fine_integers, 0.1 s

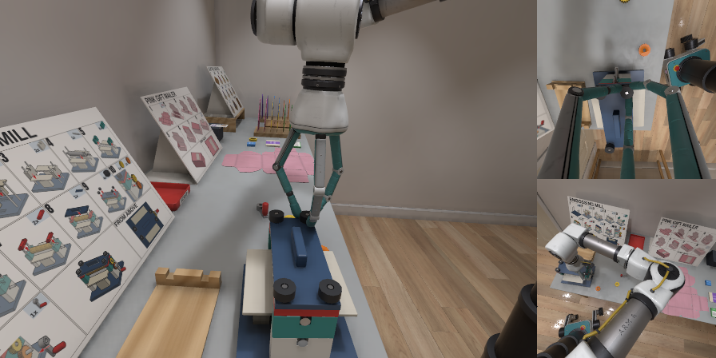R 419 -223 135, 0 0 -100, -62 78 0, 18, tips 0 -15 198, 16 3 199, -10 12 199. Base. Camera 633 127 364, -34 -86 -38, -93 35 5
41889,-22332,13527,-10357,29614,-13,1844,0,-1525,19799,1583,337,19860,-1015,1163,19917,0,0,0

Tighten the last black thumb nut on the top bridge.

41815,-22338,13608,-10104,29712,-12,1515,0,575,18998,-1777,-214,18560,1277,-1438,18523,-8,15,-2
